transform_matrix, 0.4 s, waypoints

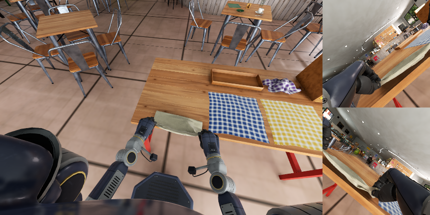R 385 -136 66, 63 13 -76, 75 16 65, 0, tips 14 40 125, 19 53 126, 4 50 126, -13 47 122, -28 49 109. L 403 117 59, 63 -13 -77, -75 16 -64, 0, tips 14 -42 125, 20 -54 127, 3 -52 126, -12 -48 120, -28 -49 109. Base. Head 12 54. Camera 102 14 661, 57 12 -81, 20 -98 0
right matrix: -0.206 0.746 0.633 0.385 0.979 0.157 0.134 -0.136 0.001 0.647 -0.762 0.066; gripper: 0.000; thumb: 0.014 0.040 0.125; index: 0.019 0.053 0.126; middle: 0.004 0.050 0.126; ring: -0.013 0.047 0.122; little: -0.028 0.049 0.109
left matrix: -0.209 -0.748 0.630 0.403 -0.978 0.162 -0.132 0.117 -0.003 -0.644 -0.765 0.059; gripper: 0.000; thumb: 0.014 -0.042 0.125; index: 0.020 -0.054 0.127; middle: 0.003 -0.052 0.126; ring: -0.012 -0.048 0.120; little: -0.028 -0.049 0.109
base: 0.000 0.000 0.000
head: 0.201 0.949

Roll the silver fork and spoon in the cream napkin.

right matrix: -0.206 0.747 0.632 0.379 0.979 0.156 0.134 -0.135 0.001 0.646 -0.763 0.063; thumb: 0.018 0.064 0.115; index: 0.020 0.039 0.121; middle: 0.005 0.043 0.123; little: -0.028 0.050 0.109
left matrix: -0.209 -0.748 0.630 0.400 -0.978 0.161 -0.133 0.117 -0.002 -0.644 -0.765 0.056; thumb: 0.017 -0.064 0.116; index: 0.020 -0.039 0.121; middle: 0.004 -0.045 0.122; ring: -0.012 -0.048 0.121
head: 0.199 0.949
